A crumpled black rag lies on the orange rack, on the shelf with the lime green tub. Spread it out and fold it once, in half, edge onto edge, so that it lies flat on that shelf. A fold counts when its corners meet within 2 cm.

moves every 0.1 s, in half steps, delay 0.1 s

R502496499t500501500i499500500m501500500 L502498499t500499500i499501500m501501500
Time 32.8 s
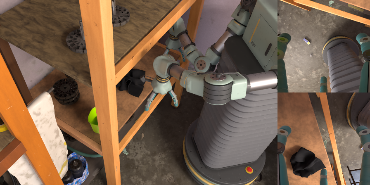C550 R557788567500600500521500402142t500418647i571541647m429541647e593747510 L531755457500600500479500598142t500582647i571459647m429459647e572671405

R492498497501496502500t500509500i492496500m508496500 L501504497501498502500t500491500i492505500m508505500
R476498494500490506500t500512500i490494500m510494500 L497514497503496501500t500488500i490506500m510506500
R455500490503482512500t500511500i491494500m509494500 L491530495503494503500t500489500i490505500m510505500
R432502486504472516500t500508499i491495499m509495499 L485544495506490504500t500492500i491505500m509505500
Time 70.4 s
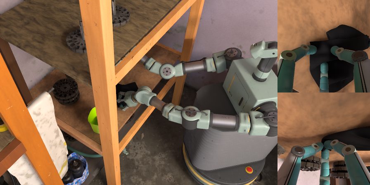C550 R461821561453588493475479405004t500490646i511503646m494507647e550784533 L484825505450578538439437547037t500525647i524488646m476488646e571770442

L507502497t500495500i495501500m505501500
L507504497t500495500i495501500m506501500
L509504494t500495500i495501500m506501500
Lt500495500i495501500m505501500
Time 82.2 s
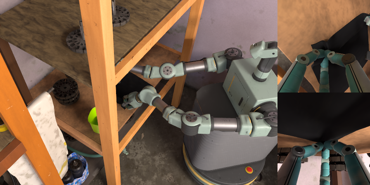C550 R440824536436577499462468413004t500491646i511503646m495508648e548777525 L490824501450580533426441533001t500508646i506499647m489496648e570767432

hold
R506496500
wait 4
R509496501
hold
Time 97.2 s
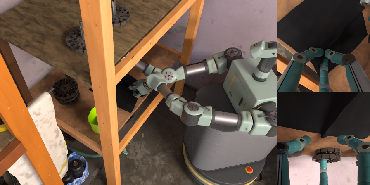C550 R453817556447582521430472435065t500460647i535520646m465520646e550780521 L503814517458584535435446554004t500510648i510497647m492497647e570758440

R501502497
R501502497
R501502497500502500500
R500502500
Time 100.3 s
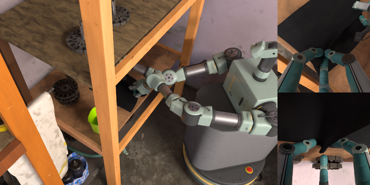C550 R453825555448582522428472436039t500474646i523516646m476514646e551786522 L503813517458584535435446554004t500510648i510497647m492497647e570758440

R507508495t500504500i497496500m504497500
R507508495t500504500i497496500m504498500e503512507
R507506495t500503501i498497501m504498500e504514509
R507506497t500503501i498497501m504498500e504514511
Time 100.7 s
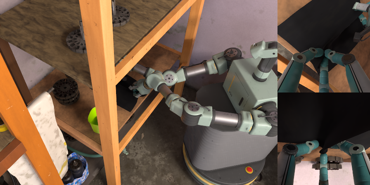C550 R454826555448582522428472436027t500480646i518512646m480511647e551787522 L503814517458584535435446553004t500510648i510497647m492497647e570758440

R507506497t500503501i498497501m504498500
R507508497t500504501i497496500m504498500
R507508497t500504501i497495500m505497500 L502498499
R507508495t500504500i497495500m505497500
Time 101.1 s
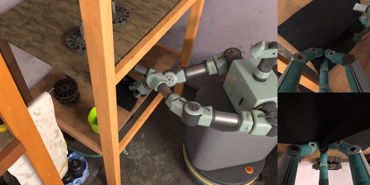C550 R454826555448582522428472436018t500485646i514511647m484509647e552789523 L503813517458584535435446553004t500510648i510497647m492497647e570758440

R507508495t500505500i497495500m505497500
R507508495t500505500i496495500m506497500
Rt500505500i496494500m506496499e502508510
Rt500502499i496494499m507496498
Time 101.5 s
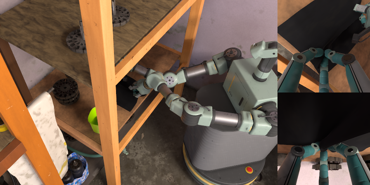C550 R455826554448582522429472436010t500490647i511510647m487507648e552789522 L503814517458584535435446553004t500510648i510497647m492497647e570758440

Rt500500499m504497498
R504506499t500510495i489490492m515491491
R504500500t500519490i479484484m524486483
R504490500t500525485i472480477m531482475
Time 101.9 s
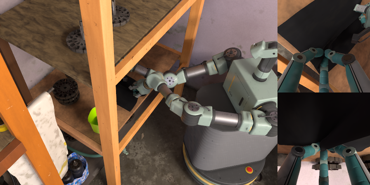C550 R455827554448582522429472436007t500491647i509509647m489507648e553790523 L503814517458584535435446553004t500510648i510497647m492497647e570758440

R504472499
R504452499t500522486i474480478m530482476
R504436499
R504434499
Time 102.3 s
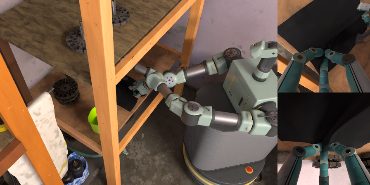C550 R455822554448583522428472436004t500492646i507509647m490506648e552789522 L503814517458584535435446554004t500510648i510497647m492497647e570758440

R504452499
hold
hold
hold
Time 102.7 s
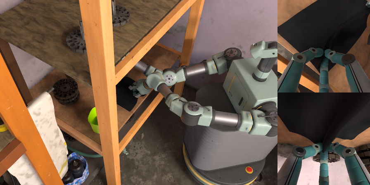C550 R455816554448583522428472436004t500492646i507509647m490506648e551785522 L503814517458584535435446554004t500510648i510497647m492497647e570758440

hold
R503482503498498501500 L504484500504500500500
R502466506494496500500 L503472503506502500500
R502444510489496500500 L505452507513502499500
R503428512485494500500 L506438510516502498500
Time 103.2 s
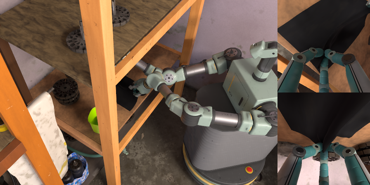C550 R455813555448583520429471436004t500492646i507509647m491506648e551784522 L503811517458583537436445553004t500510648i510497647m492497647e570757439

R505420517483492500500 L510428513520504496500
R509418522482492503500 L511426517524504495500
R515420533481492505500 L516428524527508492500
R522426539480490508500 L519430531530510488500i472513479
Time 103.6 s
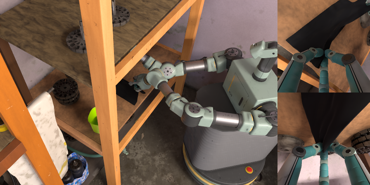C550 R455800558447584509432464436004t500492646i507509647m491506647e548776526 L504800520461579547435440547004t500510648i510497646m492496647e570754436

R530432548478490509500 L523434536533510485500
R533438551478490511500 L527440541532510483500
R537454556480492510500e496494551 L532456548528510485500
R541468559482492509500e503508551 L535470551523510489500
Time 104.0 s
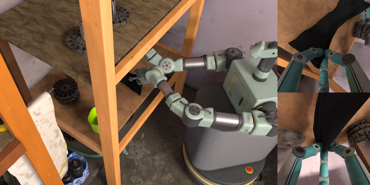C550 R459789565442582496438453438004t500492646i507509647m491506647e547771532 L508789527471572563432438540004t500510648i510497646m492496647e569754435

R542482563484492508500 L537482556518510491500
R542490563485494506500 L537488556516508492500
R538492554487494505500 L534492549512506493500
R531492541491496504500 L527494537511504496500
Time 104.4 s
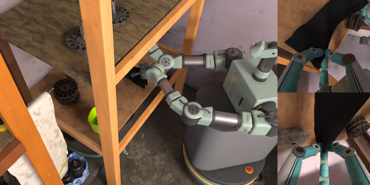C550 R466787576439578486443444440004t500493646i507509647m491506647e547773540 L514786537479567571431438537004t500510648i510497646m492496647e570757439

R520494524 L517496521
hold
L504498500502502499500
hold
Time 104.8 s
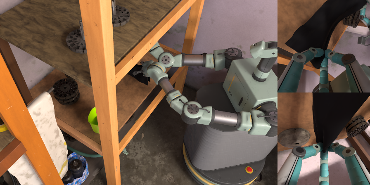C550 R468786580438577483444442441004t500493646i507509647m491506647e548774545 L517786541480564574430438536004t500510648i510497646m492496647e570759441

hold
L504496499
hold
hold
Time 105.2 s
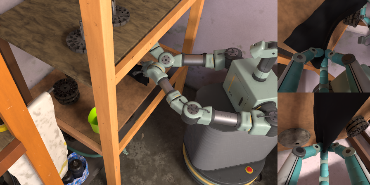C550 R469786580438577483444442441004t500493646i507509647m491506647e548774545 L517786541481564574430438536004t500510648i510497646m492496647e570759441

hold
hold
hold
hold
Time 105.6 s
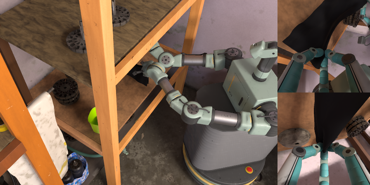C550 R468786580438577483444442441004t500493646i507509647m491506647e548774545 L517786541481564574430438536004t500510648i510497646m492496647e570759441

hold
hold
hold
hold
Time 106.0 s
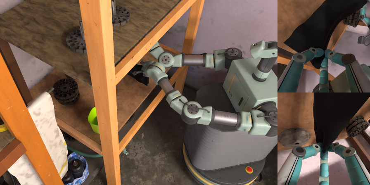C550 R468786580438577483444442441004t500493646i507509647m491506647e548774545 L517786541481564574430438536004t500510648i510497646m492496647e570759441

hold
hold
hold
hold
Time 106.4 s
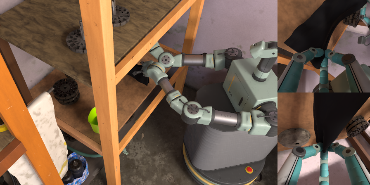C550 R468786580438577483444442441004t500493646i507509647m491506647e548774545 L517786541481564574430438536004t500510648i510497646m492496647e570759441

hold
hold
hold
hold
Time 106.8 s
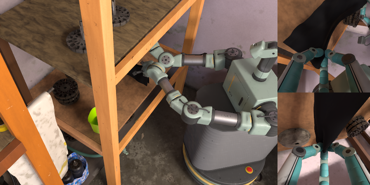C550 R468786580438577483444442441004t500493646i507509647m491506647e548774545 L517786541481564574430438536004t500510648i510497646m492496647e570759441

hold
hold
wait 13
R502508499 L502508499498500501500
R501522497501500497500 L501522497
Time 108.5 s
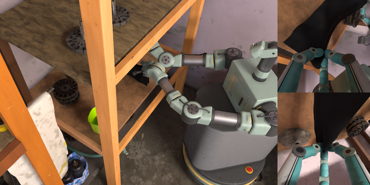C550 R468786580438577483444442441004t500493646i507509647m491506647e548774545 L517786541481564574430438536004t500510648i510497646m492496647e570759441

R498540494502500493500 L499542496496500500500
R493552488503500490500 L494554491493500498500
R487554477503500490500 L488556481493500498500
R479550463503500492500 L484552470491498499500
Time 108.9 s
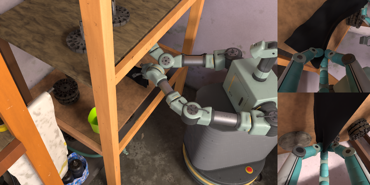C550 R468792579441579483442444441004t500493646i507509647m491506647e548776544 L516792540481566573430439537004t500510647i510497646m492496647e570761442

R473544453506502493500 L477546458492498501500
R467542444507502495500 L474542450493496503500
R466542440510504498500 L471542447493496503500
R465542439511506500500 L469542443491496504500
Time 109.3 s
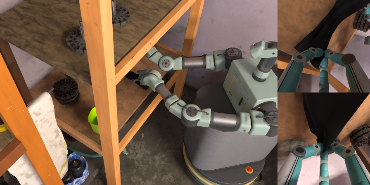C550 R463801573444582486440448439004t500493646i507509647m491506647e548777540 L512801535481570569430441540004t500510647i510497646m492496647e570765441

R464542437512506502500 L469544443489494504500
R464544437512506502500 L469544443488494507500
R466546436510504503500 L470546445486492508500
R467548438510504505500 L470548445483492511500
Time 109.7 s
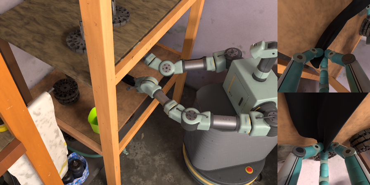C550 R456810561444583493438453438004t500492646i507509646m491506647e548779531 L505810524476573564430441541004t500510647i510497646m492496647e570768437

R468548442509504505500 L472548446479490513500
R470548441509504507500 L473548448478490515500
R472546446509504507500 L476544451478490515500
R476542451510502509500 L479542457478490515500
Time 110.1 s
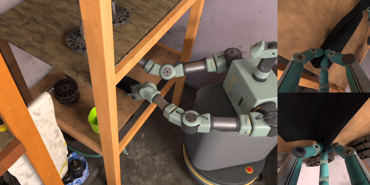C550 R450818553442582498437454437004t500492646i507509646m491506647e549781527 L500818516469578555432442544004t500510647i510497646m492496647e570769435

R483532464509502507500 L483532468481492512500
R490522474507502506500 L489522477485494510500
R496512484 L495510487490496506500
L499504492
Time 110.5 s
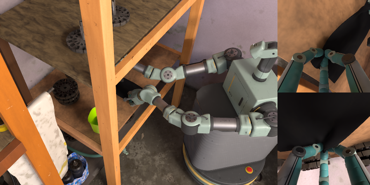C550 R446824546439579503438455435004t500493646i506509646m491506647e550783524 L497825510460580544434442547004t500510647i510497646m492496647e570769434

hold
hold
hold
R503502497500500500500t500517490i480483483m525485481 Lt500480487i477511483m525513481
R502500495t500496498i500494495m504496494 L500500496t500501496i496499495m504501494
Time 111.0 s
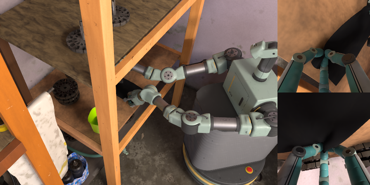C550 R446825545438578504438455435004t500493646i506509646m491506647e550784524 L496825509459581542434442548004t500510647i510497646m492496647e570769435

R500500494t500476501i524508500m480511499 L500500494t500523499i520486500m478487500
R500500494t500464501i532513500m471516499 L499498492t500535500i526482501m470481500
R500498494501500502500t500463501i534516501m468519500 L499496492t500534501i530480501m467479501
R502502495t500466501i518509500m482510500 L502498493t500517500i520487500m472481499
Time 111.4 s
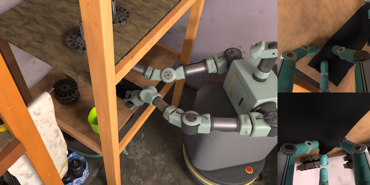C550 R445824544438578504439455435045t500475644i529517646m472516647e550783524 L495825508459581542434442548047t500536647i526486646m475487646e570769434

R502510495t500470501i506503500m494504500 L500504494t500504500i516489500m479485498
R502514495t500473501 L499506492i512490500m485487498
R502516495t500474501 L499508492t500499500i511490501m490489500
R501516497497500499500t500475501i499500500m501499500 L498508490i511490502m494491501
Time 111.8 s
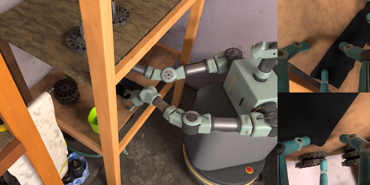C550 R444823543437577505439455435073t500459643i540522646m460523647e550782523 L495824507458581542435441548077t500545647i538481645m454476644e570769434

R501518497t500476502 L498508490i510489502m498492502
R501520497 L498508490m500493502
R500520496498500501500t500478503 L498510490i509489502m503494502
R500522496 L498510490i509489502m505494501
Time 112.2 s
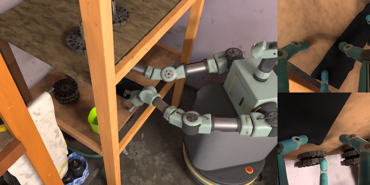C550 R444822542437577506439455435075t500454644i539523646m461522646e549781524 L495824506458581542434441548080t500545647i539479645m451475646e570769434

R500524496 L497512488i509489502m507495501
R500526496t500483502 L497512488m508495500
R500526494t500484502 L497512486i509488501m509496500
R500526494494498502500t500486502 L497512486m508496500
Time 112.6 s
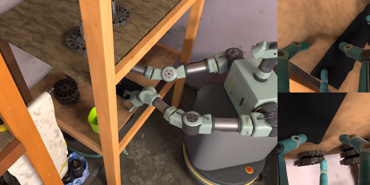C550 R443822541436577507439455434077t500451646i539523646m461522646e549780523 L494824505458581542434441548077t500545647i539479646m456476647e570769433

R497528493t500488501 L495512487m507496500
R497528493t500490501 L496512489i510487501m506496500
R496528491t500492501 L496512489
R496528489t500494501 L496512489m504496500
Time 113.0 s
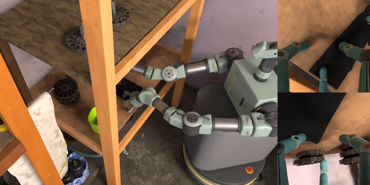C550 R443821541436576507439455434078t500449647i539523646m461522646e549780523 L494823504458581542435441548073t500545647i538478646m462476647e570769433

R495528487493498503500t500495501 L495512487
R495528487t500497501 L494512485i511487501m502496500
R496528484t500499501 L494512485i512487501
R496528484t500500501 L496512484m501496500
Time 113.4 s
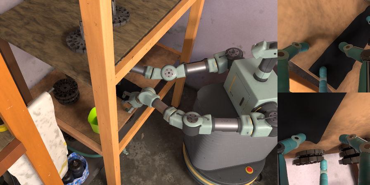C550 R442821540436576508439456434078t500450647i539523646m461522646e549779524 L493823503458581542435441548072t500545647i537478646m463477647e570769432

R496524484493498503500t500500501 L497510486
R497518486t500499501 L497506486i514487501m500497500
R497502488493498503500t500498501 L499490486
R498482490t500498501 L500472485m499497500
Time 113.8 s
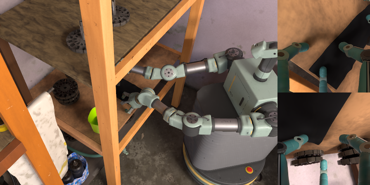C550 R441822539435576507440455434075t500454647i539523646m461522646e549779524 L492823502458581542434442548073t500545647i538477647m463477647e570769432

R498458494 L504450488i512489500
R499440498 L507436491i507494499m498500500
R501432502t500501500 L508432493i495506499m499502500
R505444502t500502499 L509446494i490510499m499503500
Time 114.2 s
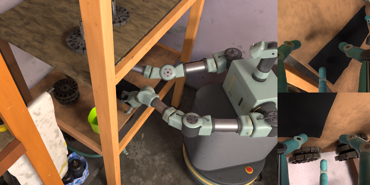C550 R440816538435576505441453435076t500452648i539523646m461522646e548776523 L492816499459581541434442548085t500545647i550466647m462475647e569764428

R506466504t500503499 L506468498i490510500
R504482500 L504484499i494506500
hold
hold
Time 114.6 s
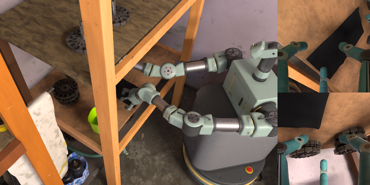C550 R440811538435575504441452435074t500455647i539523646m461522646e548773523 L493811499459581542434442548075t500545647i540477647m461477647e569760427

R504496500
hold
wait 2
R521492511501498497500 L506492489499500498500
R539486528504496494500e507528491 L513486478497502497500
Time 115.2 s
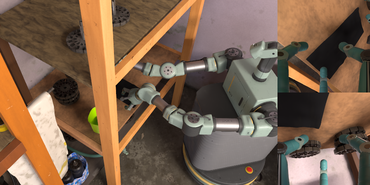C550 R440811538435575504441452435074t500455647i539523646m461522646e548773523 L493811499459581542434442548075t500545647i540477647m461477647e569760427

R564480548505494490500 L519478460494502496500
R581472563507490484500 L524472447491502495500
R592470571506488483500 L528470440491502493500
R597468576507488480500 L528470435491504493500
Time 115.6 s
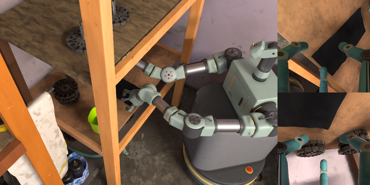C550 R448808545438578504440457432074t500455647i539523646m461522646e549779520 L495808494461583540433445550074t500545647i540477647m461477647e569757422

R597470578508488482500 L528470435491504493500e506476455
R599472577508488482500 L529470437488504492500e509480458
R599478577509488484500 L530472441488504492500e509480462
R601482576507486484500 L531474443491504493500e509474462
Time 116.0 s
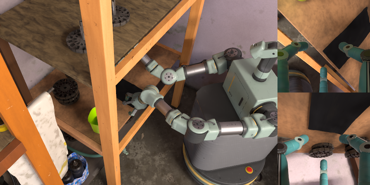C550 R464804558446584504442466426074t500455647i539523646m461522646e550783522 L499804483465587535432450554074t500545647i540477647m461477647e571752413

R602486578508486486500 L530476441491504493500e514474458
R603488576508486486500 L531476443491504493500
R601488576509486486500 L532478444491504493500
R600488574508488486500e491474506 L530478445491504493500
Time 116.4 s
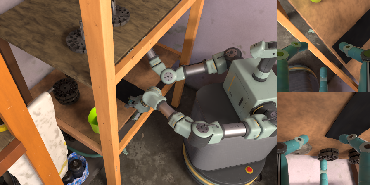C550 R483802572453588504446475420074t500455647i539523646m461522646e551786527 L505800472470590531432457559074t500545647i540477647m461477647e573746404

R586490565506488489500e488460498 L527482453491504495500
R568492548505490490500e490462495 L522484463494504496500
R543496528 L515490477
R523496515
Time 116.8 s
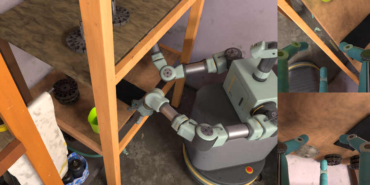C550 R496801582457590504450480416074t500455647i539523646m461522646e549782526 L509797465473592527432462562074t500545647i540477647m461477647e575743399

hold
L501496497
hold
hold
